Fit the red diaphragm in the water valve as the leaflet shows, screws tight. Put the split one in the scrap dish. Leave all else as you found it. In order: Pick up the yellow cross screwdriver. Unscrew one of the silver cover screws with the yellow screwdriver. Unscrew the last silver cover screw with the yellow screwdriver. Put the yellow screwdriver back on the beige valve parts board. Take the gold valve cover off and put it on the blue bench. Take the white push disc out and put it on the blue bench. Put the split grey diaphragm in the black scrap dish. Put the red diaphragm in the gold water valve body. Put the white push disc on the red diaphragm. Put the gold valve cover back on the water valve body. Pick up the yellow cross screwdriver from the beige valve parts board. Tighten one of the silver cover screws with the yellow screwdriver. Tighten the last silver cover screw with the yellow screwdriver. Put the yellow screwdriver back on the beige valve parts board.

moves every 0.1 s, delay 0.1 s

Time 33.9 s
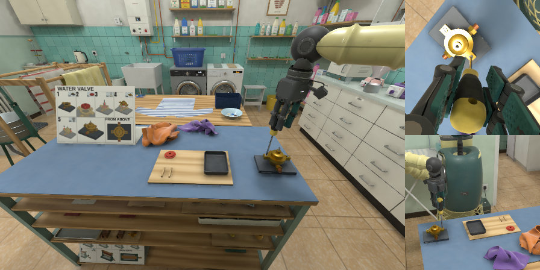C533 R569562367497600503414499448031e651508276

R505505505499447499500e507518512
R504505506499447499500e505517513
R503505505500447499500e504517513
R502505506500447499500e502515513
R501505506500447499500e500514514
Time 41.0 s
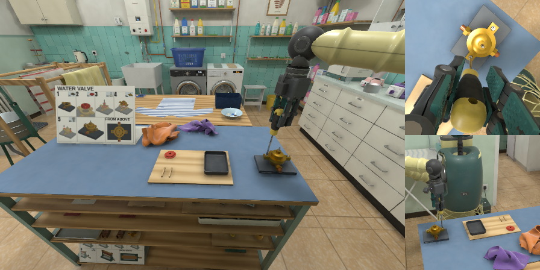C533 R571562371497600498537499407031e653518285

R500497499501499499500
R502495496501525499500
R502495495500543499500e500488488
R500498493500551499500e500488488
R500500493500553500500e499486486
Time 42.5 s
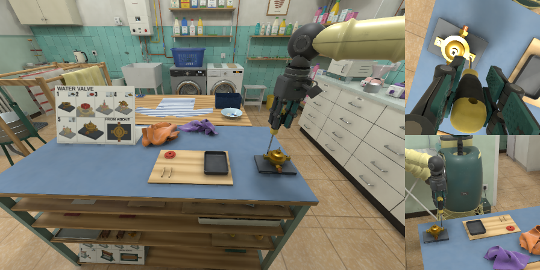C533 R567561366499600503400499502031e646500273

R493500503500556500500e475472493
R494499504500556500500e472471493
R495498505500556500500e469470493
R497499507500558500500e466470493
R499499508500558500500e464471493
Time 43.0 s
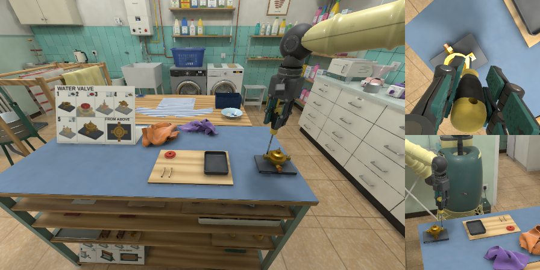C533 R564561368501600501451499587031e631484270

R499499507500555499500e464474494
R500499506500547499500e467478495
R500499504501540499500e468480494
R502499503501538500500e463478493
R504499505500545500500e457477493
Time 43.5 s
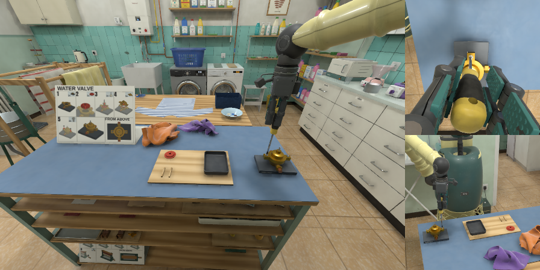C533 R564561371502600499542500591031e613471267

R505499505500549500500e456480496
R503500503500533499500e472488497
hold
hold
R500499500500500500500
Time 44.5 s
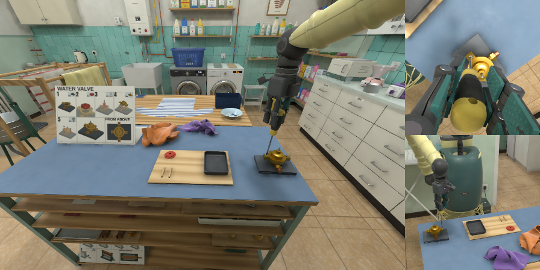C533 R565562373502600498585499552031e596463265

R497505494500445501500e547522506
R497505494499441501500e552527507
R498505493499439501500e552530508
R499505492499439501500e550533508
R502505492499439502500e549535507
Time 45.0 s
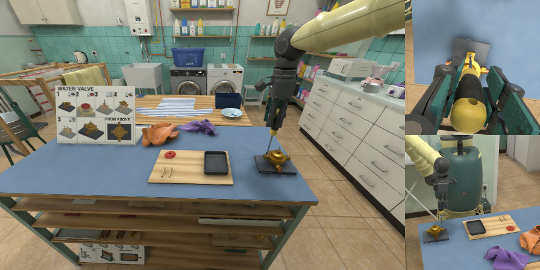C533 R563562370504600501506498600031e616473267

R503505493498439502500e545537509
R505505495497440502500e541536510
R505505496497441501500e537536510
R506505496498443501500e533535510
R507505497498444501500e529533510
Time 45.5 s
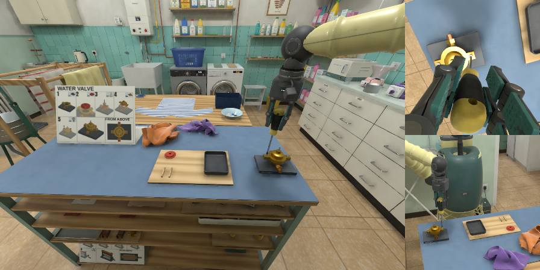C533 R565562367502600504413499550031e637489270

R508505498498446501500e524531511
R507506500498446500500e519528511
R507506502498448500500e515525512
R506505503498451499500e509518511
R505505504498454499500e505513509
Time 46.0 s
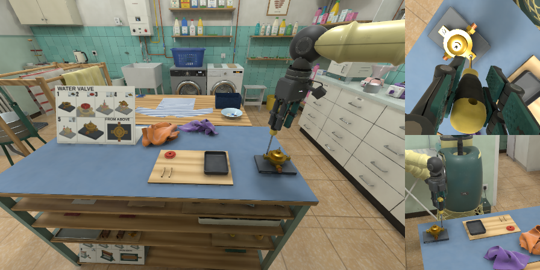C533 R568562367498600504411499455031e649504274

R504505504499453499500e505514510
R504505505499449499500e506517513
R503506506499447499500e506518515
R502506506500447499500e504517515
R500506507500447499500e502515515
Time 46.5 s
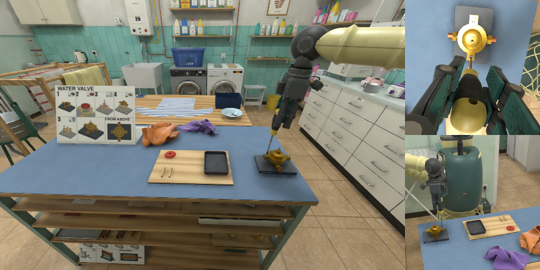C533 R570562369496600500481499402031e652512280

R499506507500446499500e501515515
R498505506500450499500e500513514
R498501503500474499500
R502497500500502500500
R503496497500527500500
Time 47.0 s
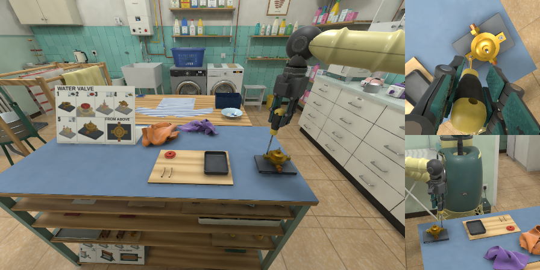C533 R570562372498600497559499419031e652518286

R502496493501544499500e500488487
R500498493500552498500e498486487
R498499493500553499500e497485487
R498499493500552500500e496484486
R498499493500552500500e495483486
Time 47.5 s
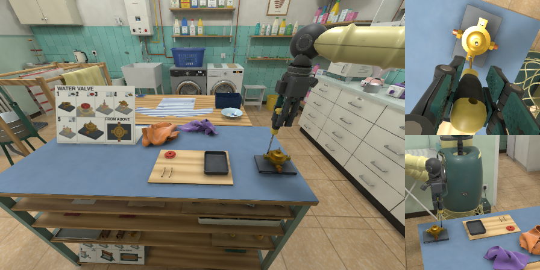C533 R571561369498600499487499401031e652512280

R497499494500551500500e496488490
R495499496500548500500e496490493
R495499497500544500500e494487493
R494499497500546500500e490482492
R493499498500550500500e486478491
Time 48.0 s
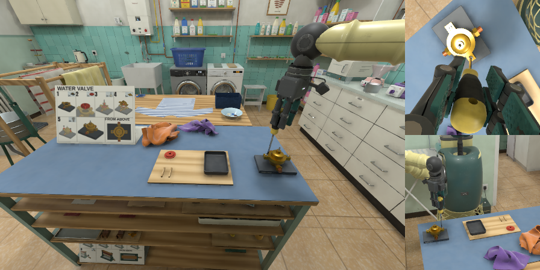C533 R569561366498600502414499450031e649504275

R493500499500552500500e482475491
R494499501500554500500e479473491
R494499503500556500500e476472492
R494499504500557500500e472470492
R494500505500558500500e468469493
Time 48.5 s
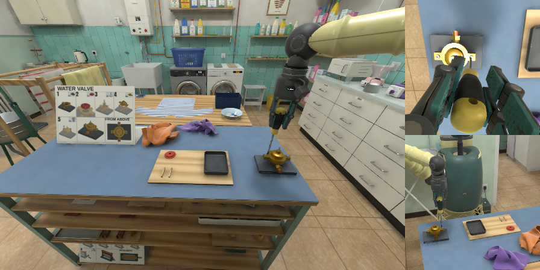C533 R566561367500600502410499544031e639491271

R495499506500558500500e465469493
R496499506500558500500e462470493
R496499506501558499500e460471493
R499499505501554499500e461474494
R500499506500544499500e466480495
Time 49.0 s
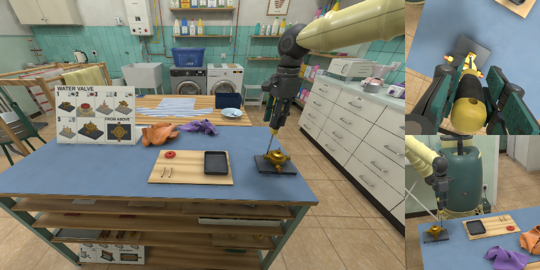C533 R564561370502600501497499600031e619475267

R502499505500538500500e470484497
R503500505500537500500e462481495
R503499503501545500500e453478494
R502499504500548499500
R502499503500531499500
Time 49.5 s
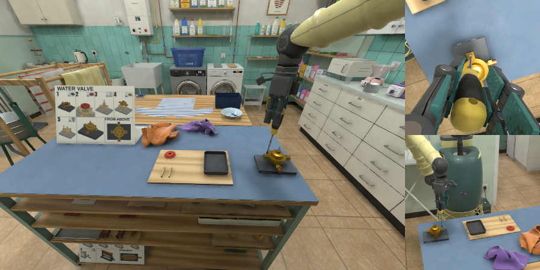C533 R565561372502600499570500571031e599464265

Re492497499
hold
R500500499500500500500
hold
R499500500
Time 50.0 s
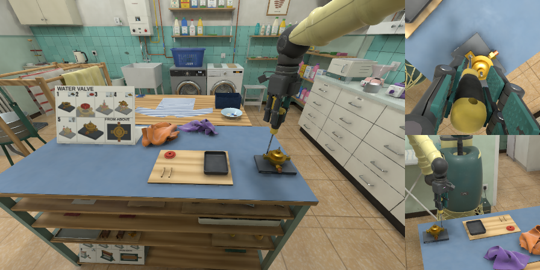C533 R565561373502600498587499550031e592461265

R500504500e496499501
R499507499500494500500e497499501
R496506497500474500500e516505501
R495505495500454500500e537514502
R498505495499444502500e552522504
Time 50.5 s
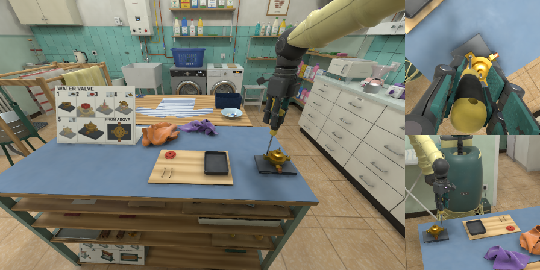C533 R565562373504600499578498563031e593462265

R498505495498441502500e557526506
R499505493499439502500e555529507
R499505493499439502500e553531506
R501505492499439502500e552535507
R503505493498439502500e550537508
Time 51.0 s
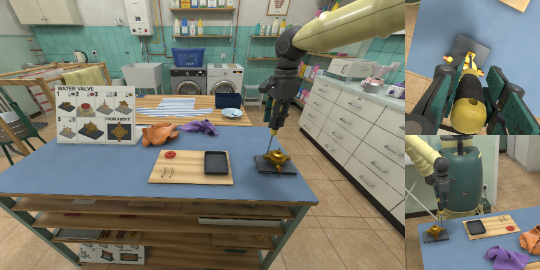C533 R564562369504600502482499598031e618473267

R505505494498440502500e546537509
R506505495498441502500e540536510
R506505496498443501500e535535511
R507505498498444501500e530534512
R506505499498444500500e525532512
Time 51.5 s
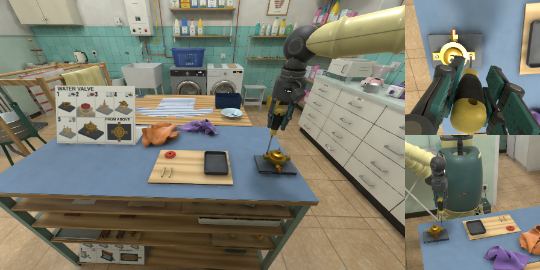C533 R566562367501600504404499529031e639491270

R507505500498445500500e521530512
R507505502498447500500e517527512
R506505503498451500500e513523512
R504505502499453499500e507514509
R504505504499452499500
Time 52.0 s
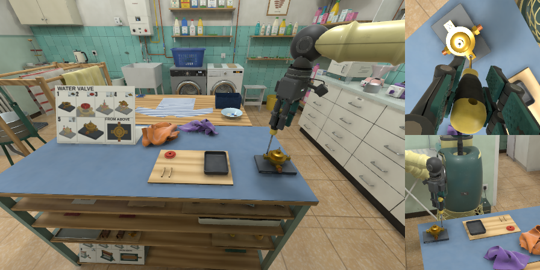C533 R569562367497600502422499437031e649505275

R503505505499449499500
R503505506499448499500
R501506507499447499500e506519515
R500506506500447499500e504519516
R500506506500446500500e503517515
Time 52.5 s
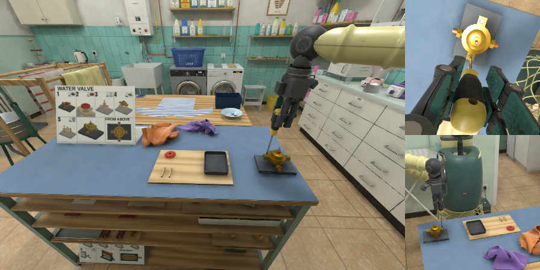C533 R570562370497600499504499400031e652512281

R499505505500454500500e502513512
R498500502500479499500e500505506
R500496499500507499500
R501495497500531499500
R502496495500546499500e499487487
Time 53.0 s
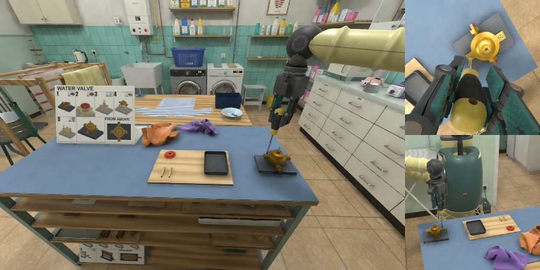C533 R570561371498600497553499415031e652515284

R502499493500552500500e499487485
R500500493500553500500e498485485
R499499493500550500500e496484487
R496499495500546499500e495486490
R497499495500544500500e496491493
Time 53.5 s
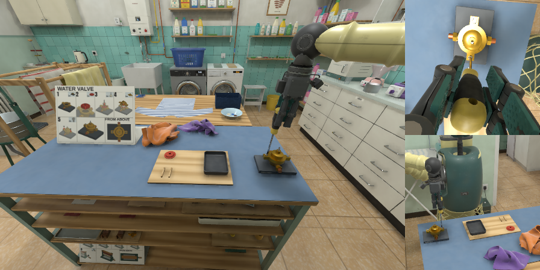C533 R570561368497600500466499406031e650508277

R496499495500547500500e495488492
R494499496500551500500e490482491
R493499498500553500500e485477490
R493500498500553500500e483476490
R494500499500553500500e480474491
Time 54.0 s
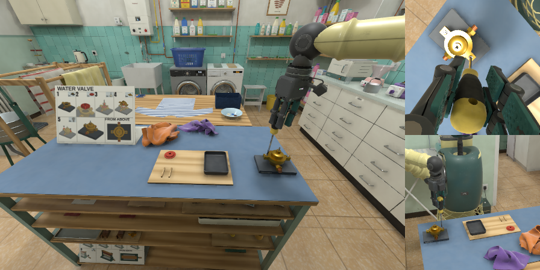C533 R568561366498600502405499469031e646499273

R493499501500554500500e476472491
R493499503500556500500e472470492
R493499504500557500500e468469492
R495499504500558500500e465469493
R494499506500559499500e461469493
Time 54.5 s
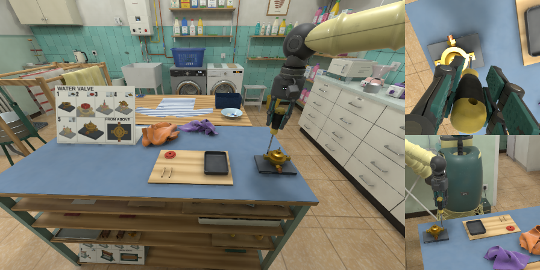C533 R565561367500600502424499565031e632484268

R496499507500558499500e458470494
R498500508500558499500e457472493
R501500505501558500500e456474493
R502499505501558500500e453475493
R502499505500552499500e448476495
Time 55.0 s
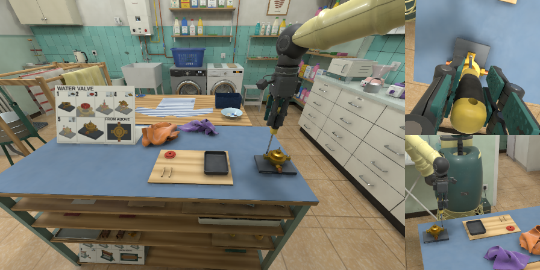C533 R564561371502600500523500597031e610469265

R502499505500542499500e452481496
R502499504500536499500e462486497
R504499502500530500500
R503499501500517500500
hold
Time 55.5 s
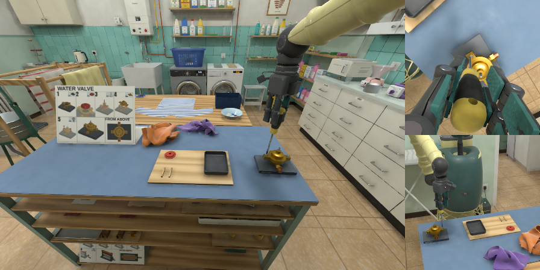C533 R565561373502600498584500553031e588460264

hold
hold
hold
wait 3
R500504499
R499508498500496500500
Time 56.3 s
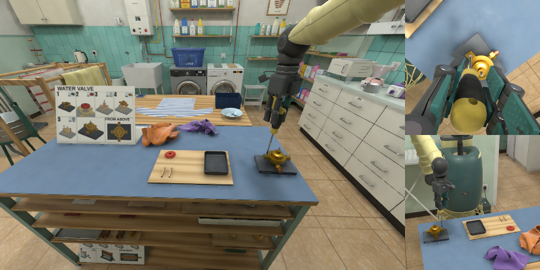C533 R566561373502600498587499550031e587460264

R498506498500477500500e522507502
R496504496500456500500e541514502
R497504495499444501500e553520503
R499504494499440502500e557524504
R498504493499439501500e556528506
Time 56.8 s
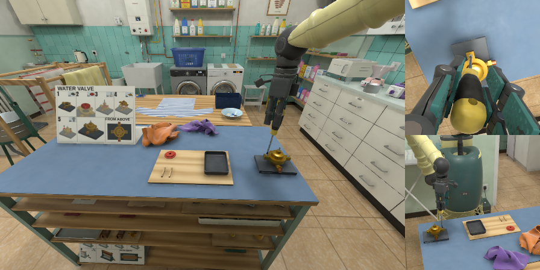C533 R564562371504600500548498588031e600464264

R499504492499439501500e554531507
R501504494498440502500e552533508
R503504493498439502500e550536510
R504505495498440502500e545536510
R503505495498442501500e539535511
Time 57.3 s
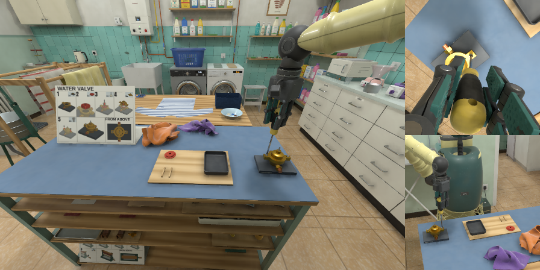C533 R564562368503600504442499582031e626479267

R505505496498443501500e534535512
R506505497498444501500e531534512
R507505500497444501500e527533513
R506505501497445500500e522530514
R506505501498446500500e518528513
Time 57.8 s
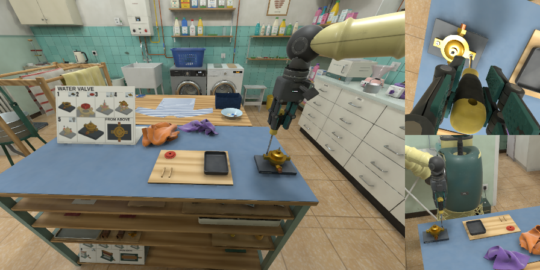C533 R567562367499600504400499491031e643496271

R506505501499446500500e516525512
R506505502499446500500e512523513
R504505505498447499500e508521515
R501505505499447498500e505519516
R501505506499447499500e504517516
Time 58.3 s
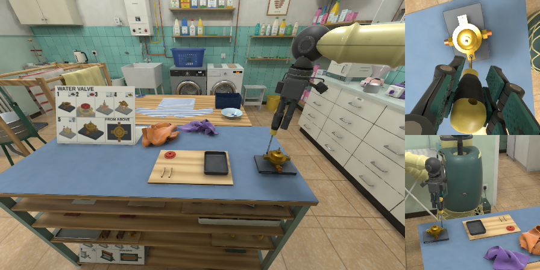C533 R570562368496600501453500412031e651508277

R500505506499447499500e504516515
R500506507499446500500e503516515
R497505505500446499500e501515515
R497503503500461499500
R500498500500487500500
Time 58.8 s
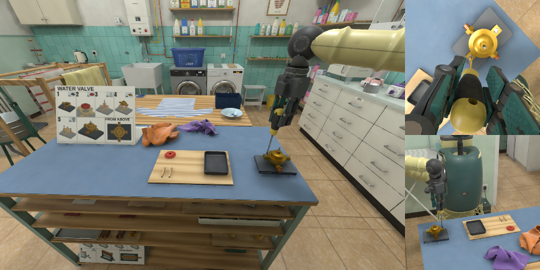C533 R570562371498600498547499412031e653516285

R502496499499515500500
R502495495500537500500
R500497493500549499500e497486488
R498498493500553499500e498487488
R499500495499553500500
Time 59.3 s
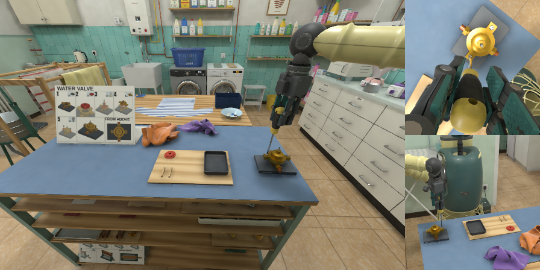C533 R570561370498600499516499401031e652513281

R498500496499552500500
R497499495500552500500e493482487
R496499493501553500500e492482487
R496499496500553500500e489480488
R494498497500554500500e485476489
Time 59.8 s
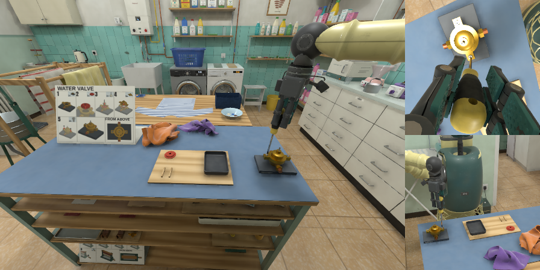C533 R569561367498600501427499432031e649504275

R493498498500554500500e482474490
R493499499500555500500e478472490
R493499501500556500500e475472491
R493499502500556500500e471471492
R494499503500557500500e468469492
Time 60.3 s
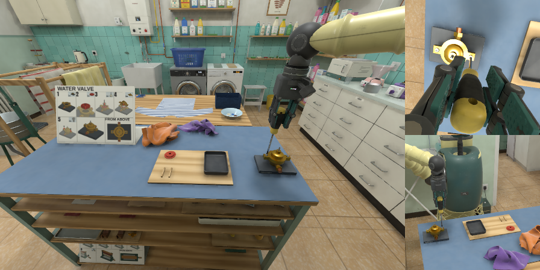C533 R566561366499600502404499527031e638490269

R495499504500557500500e464469492
R495500506500558499500e460470493
R497500507500559499500e457471494
R498499507500558499500e455471494
R500498505501557500500e454473494
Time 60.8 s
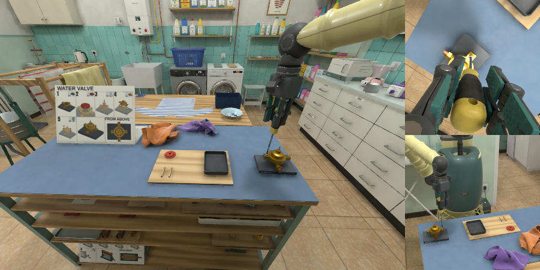C533 R564561369502600501478500598031e618473266

R502499505501558500500e452475494
R504499506500558500500e450478496
R503499505500558499500e449481498
R503499503500545499500e459487498
R501499502500522499500
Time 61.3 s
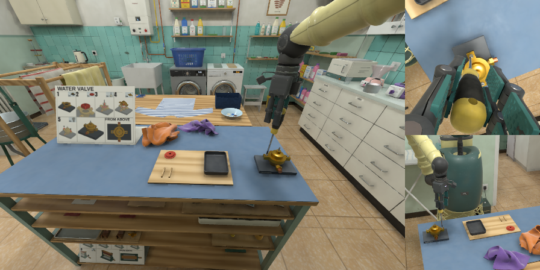C533 R565561372502600498576500565031e592461264

R501500501
hold
hold
R500504498501499500500
R500508500500495500500
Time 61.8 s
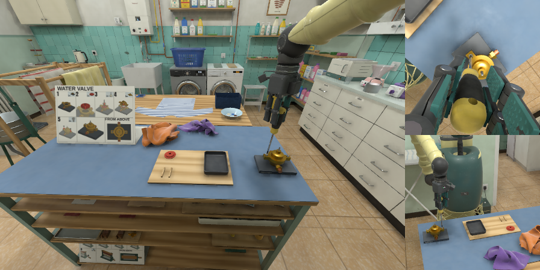C533 R565561373502600498587499549031e587460264

R498507498500476500500e523508504
R496505497500456500500e541514504
R497505494500445501500e552520504
R498505494499441502500e557525505
R499505493499439502500e556529506
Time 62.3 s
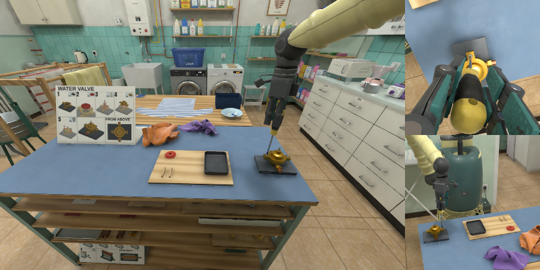C533 R564562371504600500549498587031e600464265

R499505493499439501500e554531507
R500505492499439501500e552534509
R503505494498439502500e550536511
R505505495497440502500e546537511
R506505496497442502500e541537512
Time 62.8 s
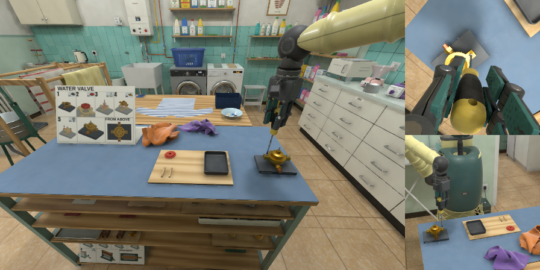C533 R564562368503600504442499582031e626479267

R505505497497443501500e535536512
R505505497498444500500e530533512
R506505498498444500500e526531512
R507505500498444500500e522530513
R507505503497445500500e518528514
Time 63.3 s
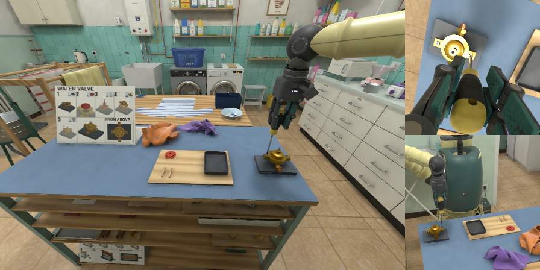C533 R567562367499600505400500491031e643496271

R505505503498446499500e514525514
R505505503499447499500e511522514
R504505504499447499500e509521514
R504505505499447499500e506519515
R503505506499447499500e504517515
